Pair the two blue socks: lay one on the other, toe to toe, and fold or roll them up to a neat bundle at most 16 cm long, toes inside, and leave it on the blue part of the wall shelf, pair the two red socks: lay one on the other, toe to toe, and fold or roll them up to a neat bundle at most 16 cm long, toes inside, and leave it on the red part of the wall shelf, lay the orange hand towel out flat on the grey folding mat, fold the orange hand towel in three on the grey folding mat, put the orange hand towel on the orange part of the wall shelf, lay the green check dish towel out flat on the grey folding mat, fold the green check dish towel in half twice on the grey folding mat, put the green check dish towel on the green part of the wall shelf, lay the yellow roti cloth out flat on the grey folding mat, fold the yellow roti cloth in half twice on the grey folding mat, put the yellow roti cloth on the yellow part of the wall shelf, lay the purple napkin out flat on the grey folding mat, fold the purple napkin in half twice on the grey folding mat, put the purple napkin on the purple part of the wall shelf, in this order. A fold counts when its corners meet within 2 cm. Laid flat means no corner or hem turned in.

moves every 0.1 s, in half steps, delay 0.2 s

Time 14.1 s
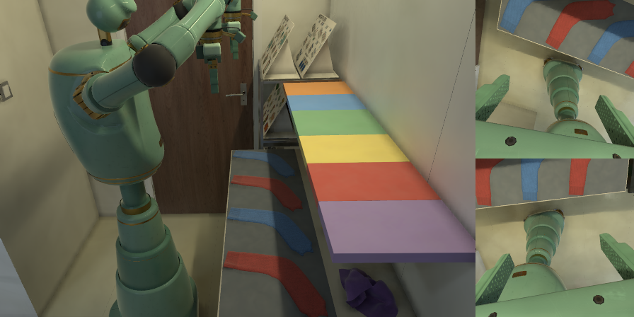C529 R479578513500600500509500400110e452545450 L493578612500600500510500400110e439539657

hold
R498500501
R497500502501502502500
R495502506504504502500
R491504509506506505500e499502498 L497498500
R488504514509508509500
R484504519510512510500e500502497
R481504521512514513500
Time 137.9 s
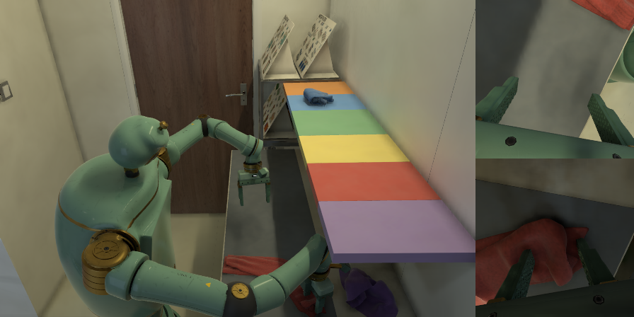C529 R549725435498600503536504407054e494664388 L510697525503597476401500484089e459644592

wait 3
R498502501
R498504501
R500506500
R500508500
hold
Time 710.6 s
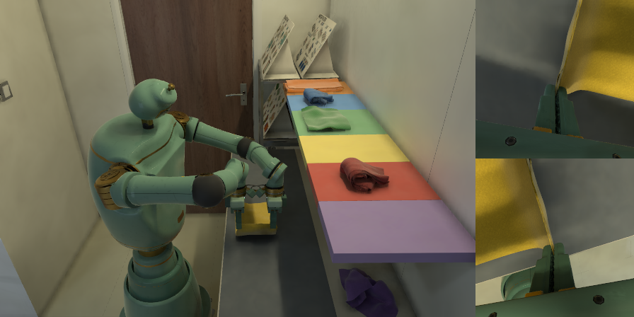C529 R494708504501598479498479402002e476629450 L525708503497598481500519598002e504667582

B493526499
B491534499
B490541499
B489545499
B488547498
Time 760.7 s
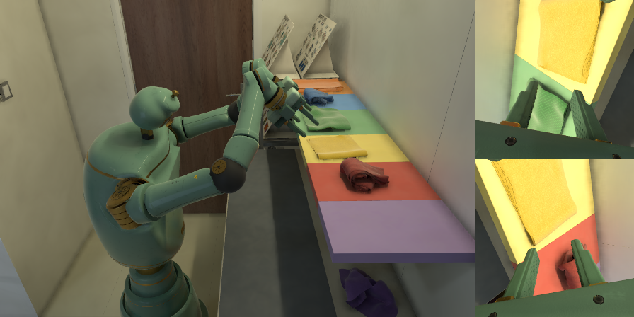C529 R552609497574567498567426498042e490613442 L552608526574567499433574501042e497624575

hold
R473504493503504500500 L475504506498500501500e493478535
R446510482504508502500 L448512513
R433512475507510503500 L435516519500500503500e478458575
R435518471508512504500 L438520520499500506503e473454571
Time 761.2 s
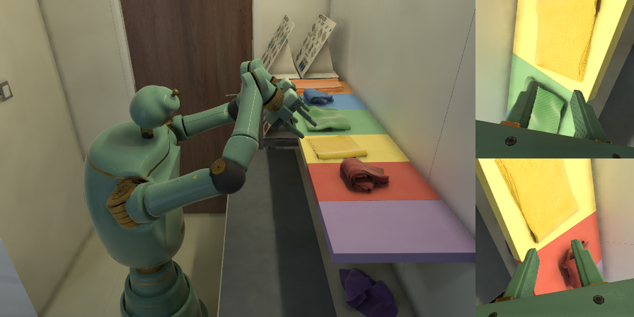C529 R544610494574567497567426494042e488610437 L545610528574567498433574501042e496620582

R445522471508514504500 L449522522500502507500
R450526475509516506500 L456524521500502507495
R454534474510520507500 L462530522499502508500
R460542472513526508500 L466536522499502508500
R465554468516528508500 L471544525499502508500
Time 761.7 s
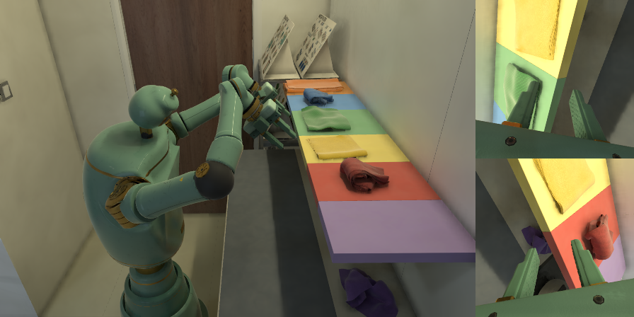C529 R530618487571570492567429476042e482606426 L532618534570571497429571502040e490615597

R468560466517528507500 L475548527499502508500
R469566468517530507500 L476554525500502510500
R471570467516530508500e492514471 L476556522500502510500
R478570466517530510500 L479556522497502510500
R487572468519530509503 L485556523497502510500
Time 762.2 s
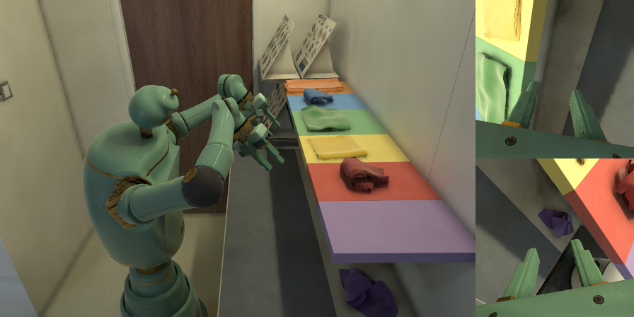C529 R523634478564575485561438450042e477607416 L526631540565575495425566502040e488621608

R493570466517532507500 L488554524500504510500e495544528
R498562462517532507500 L489546525500504510500
R496560461519530509500 L489546523499502508500
R494560460517530507500 L491546519499502508500
R494558460517530507500 L493548517500502510500
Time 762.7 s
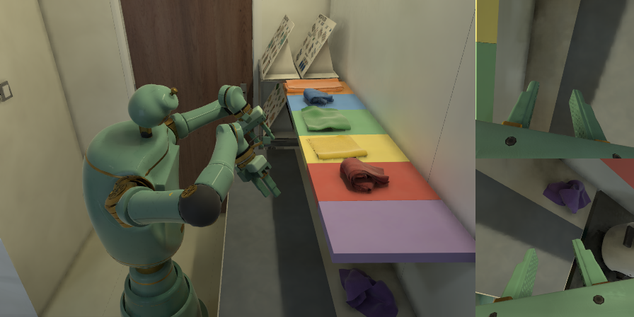C529 R521653469553583482546454424045e475614408 L523645547559580491419559503040e486632616

R495556462517530507500 L496548518499502508500
R496554461517530507500e487540468 L496548518499502508500e491546519
R496554461517530507500 L494544519499502508500
R498556462516530506500 L493542517499504508500
R500556466516528506500 L491542519499502508500
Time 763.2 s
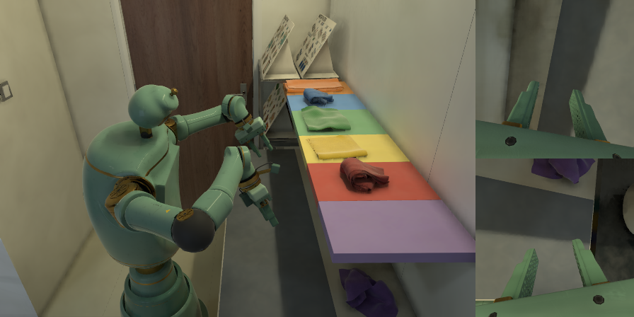C529 R520669458542589483523471407045e471624399 L522659552552585489415552504040e483644622

R499558468516528506500 L492546520499502508500
R501558467516526506500 L495546521499502508500
R503560466513524505500 L495542523499502506500
R503560466513524505500 L493540525499502506500e475536520
R505560469513522505500 L493536527500502507500
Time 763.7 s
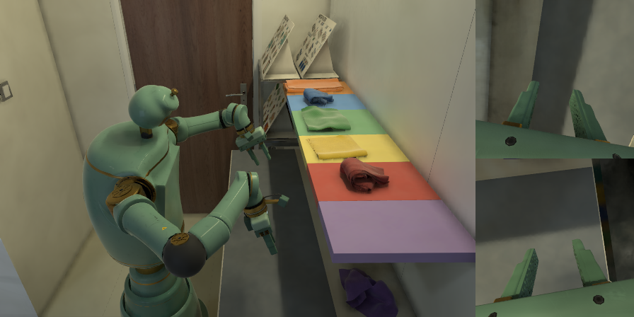C529 R520688447532594487496487401045e466634392 L520673558545588486411546506040e477653628

R508560470512522503500 L493534527500502507500
R507558473512522503500 L493532527499502506500
R504550478512518503500 L492530523498502504500
R502530486507510503500 L493520515500500503500
hold
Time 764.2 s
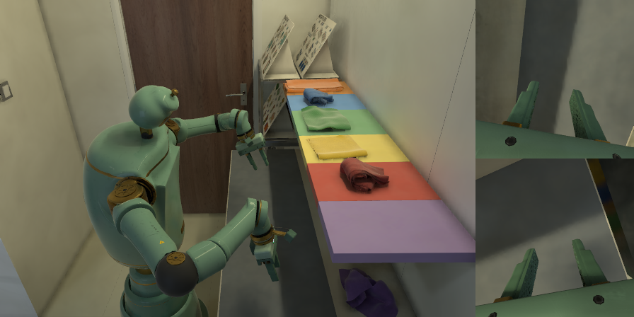C529 R522703441526596492478498402045e462643389 L518681565540590485409541507040e470660634

L500500500
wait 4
R498498501
hold
hold
B500500501
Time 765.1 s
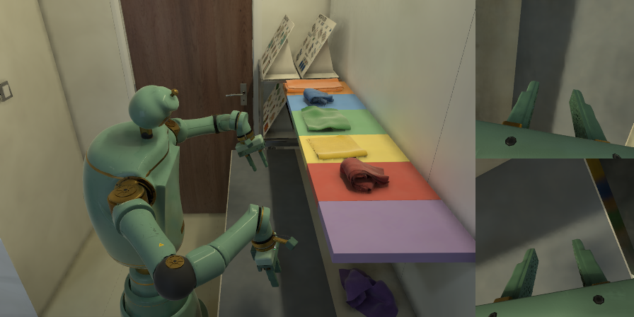C529 R522704440526596492477499403045e462643389 L518682565539591485409540507040e469661634

B500499509
B500499524
B500499540
B501498553
B501497561
B500497564
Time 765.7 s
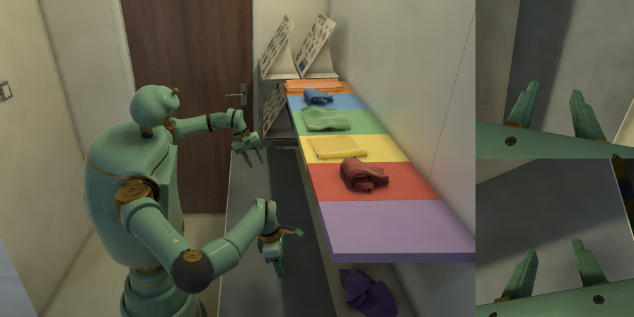C529 R532703457527596496491499400045e476643396 L510682580541591491409540494040e455661640

B500497563
B500498556
B500498545
B501498530
hold
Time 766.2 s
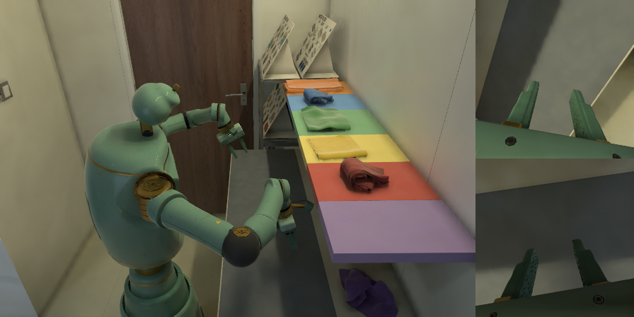C529 R540703482527596501511498401045e501643413 L495682599542591499412540476040e427661648

hold
hold
hold
hold
hold
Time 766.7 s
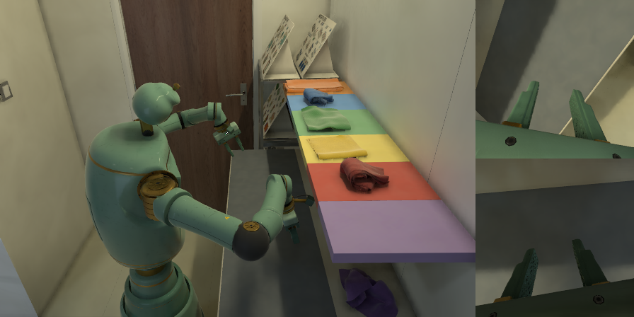C529 R541703485527596502513498401045e503643415 L494682600542591500412540475040e424661648

R510512490500502503500
R523524484501504504500
R530530481499506506500
R536528479499506506500
R541528478499506506500
R541526475499506506500
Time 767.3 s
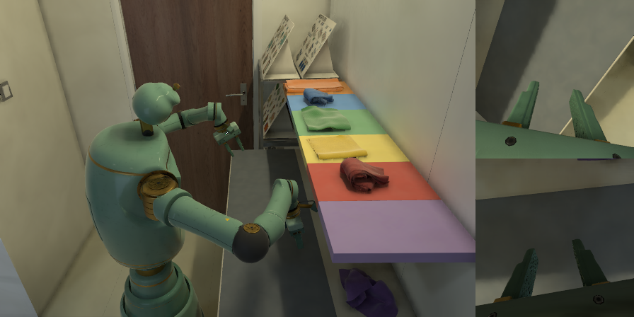C529 R548710480523597501509498400045e503646416 L494682600542591500412540475040e424661648

R542524472500506507500
R545518473502506506500
R546516472502506506500
R548514471499506506500
R547510476499506506500
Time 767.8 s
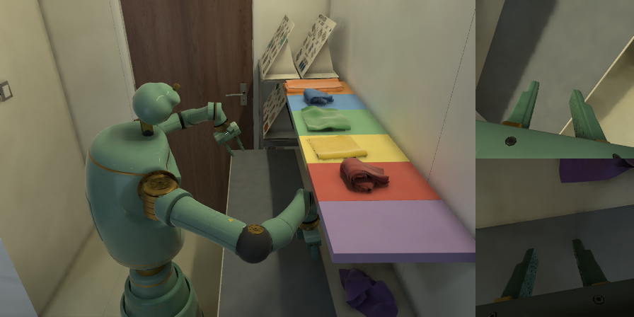C529 R559716474516599500504499400045e505649419 L494682600542591500412540475040e424661648

R544508479501506504500
R540506481501504504500
R536502484501504504500
R520500490
R506498498
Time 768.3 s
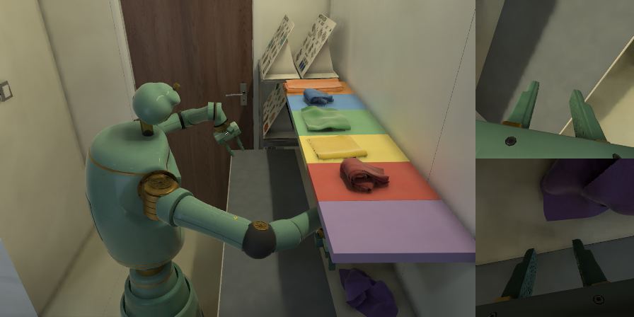C529 R573719467510600500498500400045e509651426 L494682600542591500412540475040e424661648

hold
hold
R509502499500500503500
R518504497
R520506498500500503500
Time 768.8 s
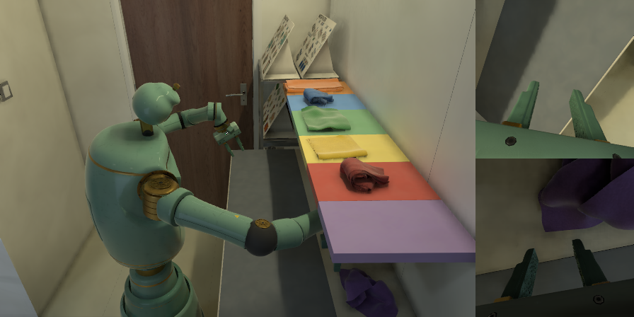C529 R574719467510600500498500400045e510651428 L494682600542591500412540475040e424661648

R520508493499500506500
R518510494499500506500
R518512497499500506495
R516514498
R512514499498500501500
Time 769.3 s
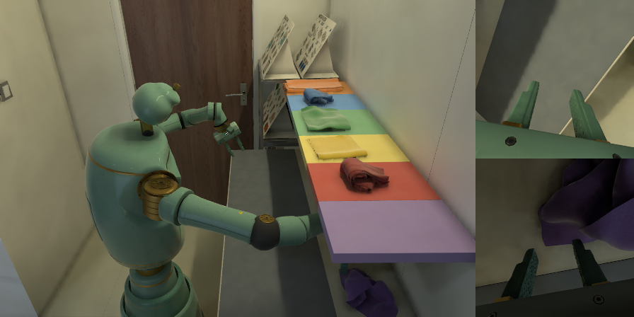C529 R579721466504600499498499400041e513653436 L494682600542591500412540475040e424661648

R509516499
R504516499
R502510499
hold
hold
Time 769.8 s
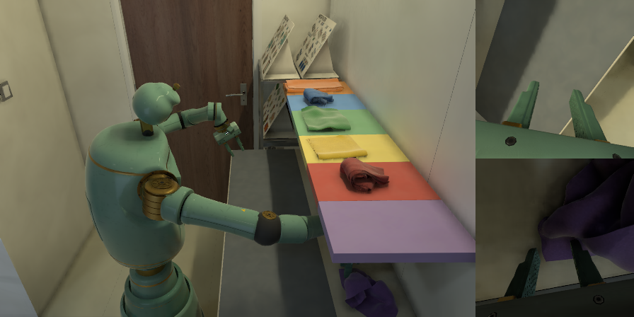C529 R582726466503600498498499400040e514656441 L494682600542591500412540475040e424661648

hold
R500502500
R500504500
R500506500
R500506500
R499506498
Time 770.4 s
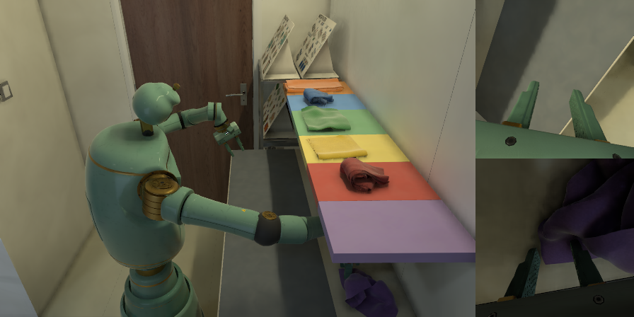C529 R582726466503600499498499400040e514657442 L494682600542591500412540475040e424661648

R499508498
hold
R499506498501500502494
R498506497
R498508494502500499493
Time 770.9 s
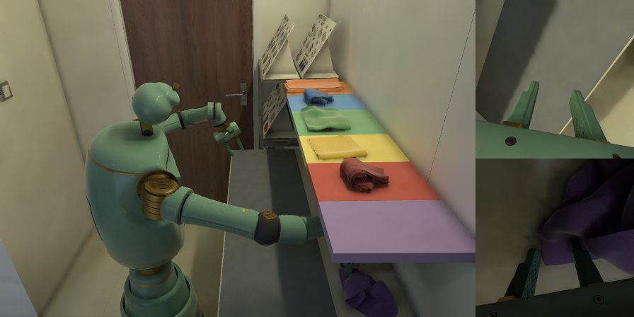C529 R582727466503600498498498400035e514657442 L494682600542591500412541475040e424661648

R498506494
R500506493500500500494
R499508491
R499508491500500500494
R499506491
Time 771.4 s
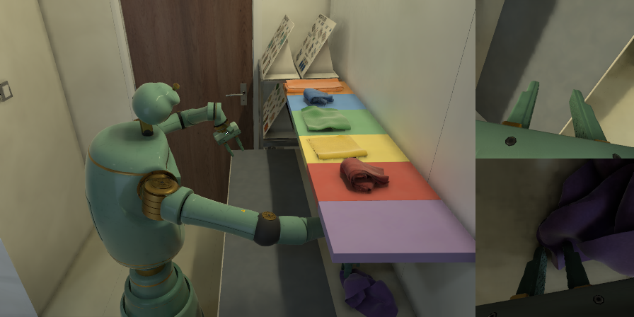C529 R582727464503600499497499400016e514657441 L494682600542591500412541475040e424661648

R499508491500500500495
R499508491
R499506491500500500496
R497508490
R497508490498500501497
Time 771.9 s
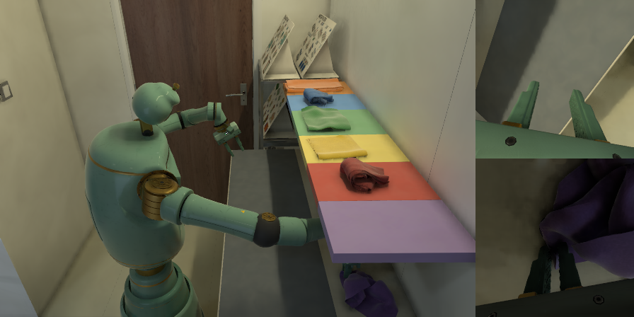C529 R582726463504600499497499400007e514657440 L494682600542591500412541475040e424661648

R497508490
R499506491
hold
R498508494500500500497
R499508496
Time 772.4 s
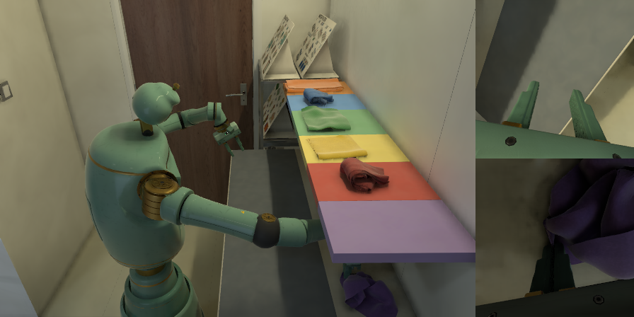C529 R582727462503600499497499400002e514657439 L494682600542591500412540475040e424661648

hold
R498508497498500501504
hold
hold
hold
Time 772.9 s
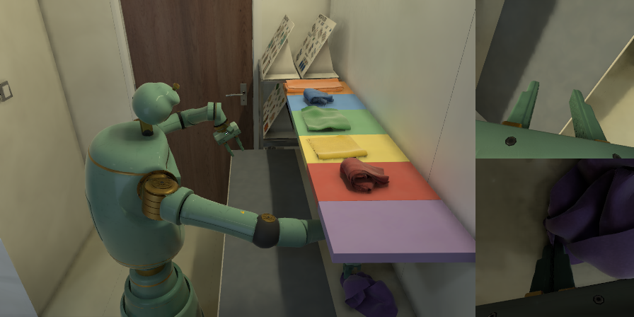C529 R582727462503600499497499400002e514657439 L494682600542591500412541475040e424661648

hold
R487490502500490497500 L500498497497500500500
R474474511501482492500 L501498494496500501500
R469468515503478490500 L498496494494500499500
R468470518501476492500 L498496494494500499500
R466476522500476493500 L499498496494500499500
R464482521498476494500 L501498494493502500500
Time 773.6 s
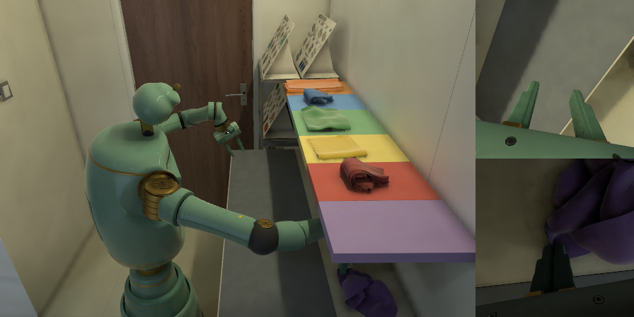C529 R577722464510600500511499401002e510653428 L494682599542591497412540473040e424661648

R461486521497474495500 L501496492493502500500
R457486526497472495500 L501496492493500497500
R455486530497472495500 L500496493493500497500
R455488533497472492500 L500496493492500499500
R456490534497472492500 L500496493493500500500
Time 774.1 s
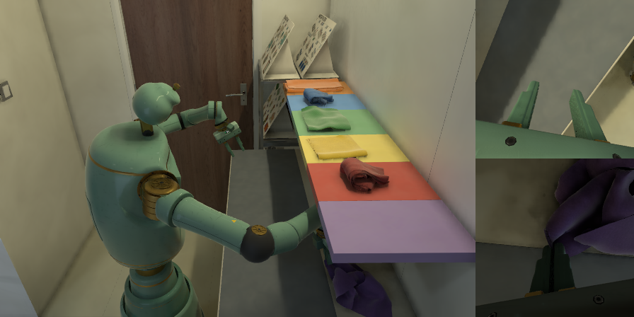C529 R567717471516599501535495407002e506651420 L495681597543590490412539471040e423662648

R456492534497470492500 L500496493493500500500
R456490534495468494500 L501496492490502500500
R457488533495470494500 L500496490490502500500
R457482533494470492500 L499496491490500500500
R457478533493470490500 L499496491489500498500
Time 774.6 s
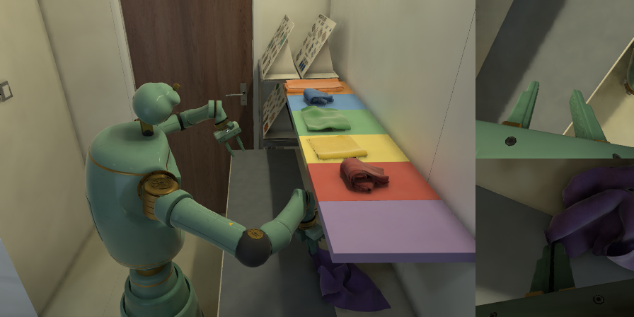C529 R554714480523597502560488421002e504651417 L495680595543589483412536469040e422663648

R455474533491468491500 L500496490489500498500
R455470533491468491500 L500494490489500498500
R453464534490468490500e507480510 L501492487487502499500
R453462534490468490500 L501494487487502499500
R456460534490468490500 L499494488489500498500
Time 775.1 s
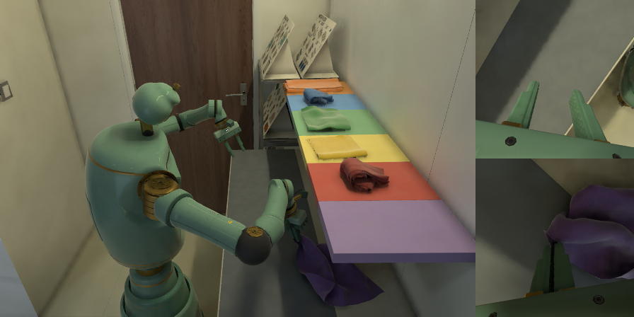C529 R541706490533594504580474446002e505648418 L495679592543586472412533465040e421664648

R460460534490468490500 L499494488487500499500
R465456533490466490500 L501494487487502499500
R468454535490466490500 L499494486487502499500
R476448535488470487500 L499492486486500498500
R478440535486472483500 L499492486483500497500
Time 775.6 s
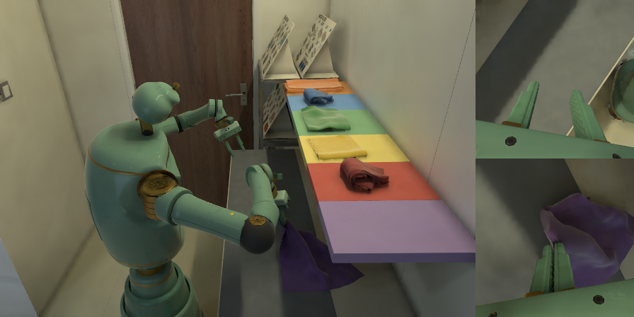C529 R531695499540591506589463473002e508642424 L495678589544582463412530463040e419666648

R481434536484472482500 L499492486482502498500e498518497
R483436534486474483500 L501490487484502499500
R488460521490484490500 L501492492
R495486506 L499496496497500500500
hold
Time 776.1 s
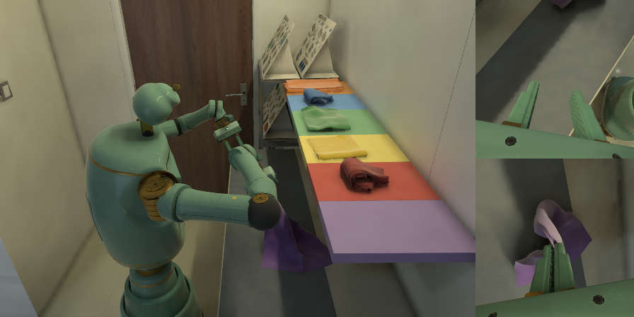C529 R526679508552585507585448502002e512632434 L496675585544575451412525459040e419670647

hold
L500500500
hold
hold
hold
hold
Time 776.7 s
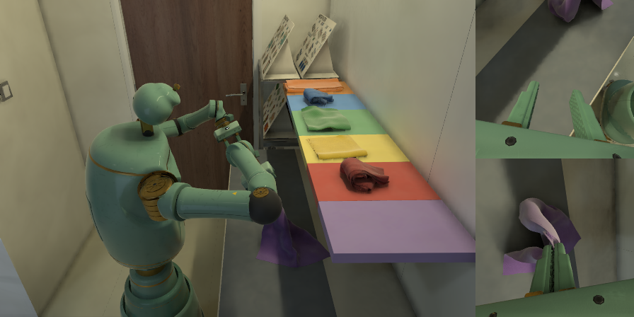C529 R526679508552585506585448503002e512632434 L496675585544575451412525459040e419670647

R494464516491488491500 L500496493492500499500
R489428533486476483500 L502492486484502499500
R485418538483472480500 L501490484484502499500
R487422534483472480500 L501488484484500499500
R494424529484474482500 L503488483482500498500
R498428524483476483500 L503490483482502498500
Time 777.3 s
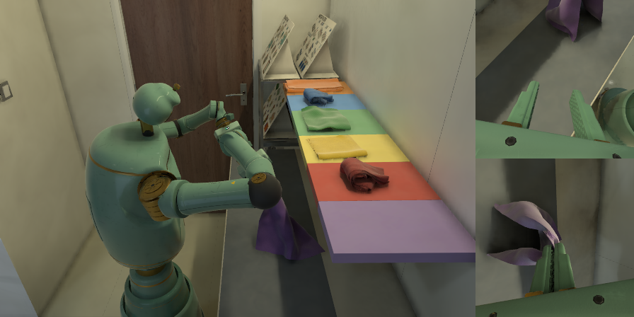C529 R523662516562578508574438526002e512619443 L496673582545568442412521457040e418672646

R501432522477478482500 L499492486486502498500
R505432521474480481500 L501492487487500499500
R503436518474482484500 L501492487487500499500
R502442513474482484500 L499492488489502498500
R502444513476482483500 L498492487489502498500
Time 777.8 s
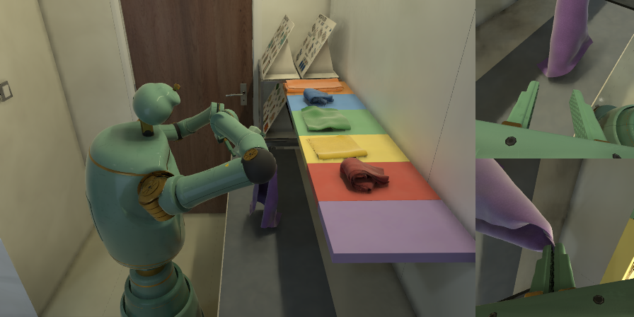C529 R524643522572569506556437553002e508607450 L497671578545559432412516455040e417676645

R502448513476482483500 L499492488487500499500
R499450513474482484500e492482520 L500494490487500499500
R499448513476482483500 L500494493489500498500
R501448514477484485500 L499494491489502498500
R501448514477484485500 L499494488490502500500
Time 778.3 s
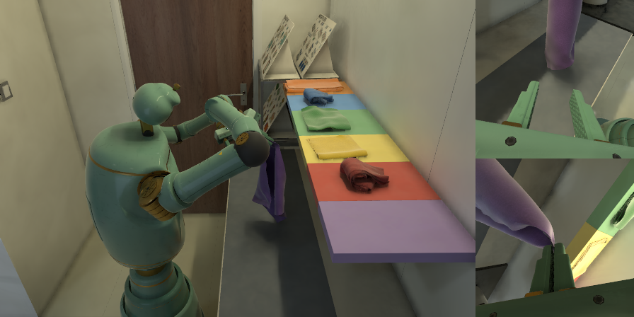C529 R524630525580560504538445574002e505600456 L497670575545551426412512455040e416679643

R501450512477484485500 L500494490490500500500
R503450508478486486500e483478507 L500492490489500498500
R501450509476488488500e475468506 L500492490487500499500
R499450508475490486500 L499492491487502499500
R499450508475492486500e478472514 L499492491487502499500
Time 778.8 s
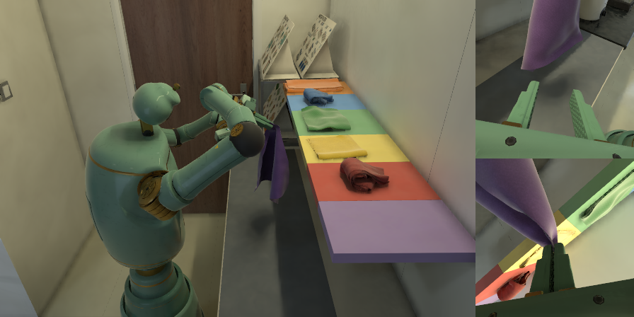C529 R525615529587548503518462591002e500594459 L497668572544542421411507454040e416682642

R497450507476492488500 L500492490489500498500e499520486
R499452506477492489500e477476509 L499494488489500498500
R502454506477494489500 L501494487489500498500
R502454506477494489500 L502492489490500500500
R502456506477492489500e490490507 L500492490490502500500
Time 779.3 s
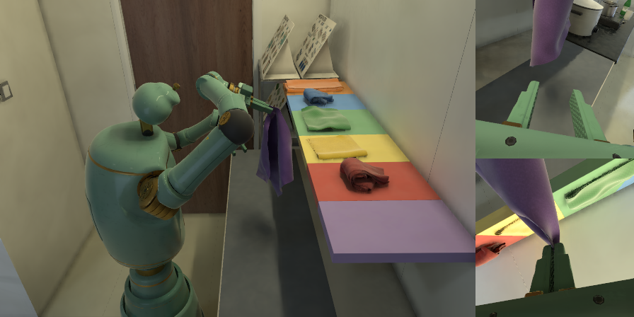C529 R525602531592539500509481598002e494587463 L497666570544533416411503454040e416687638

R502460503480492490500 L500494490489502498500
R501464502483494490500 L499494491490500500500
R501478502488496494500 L499496496
hold
L500498500499500498500
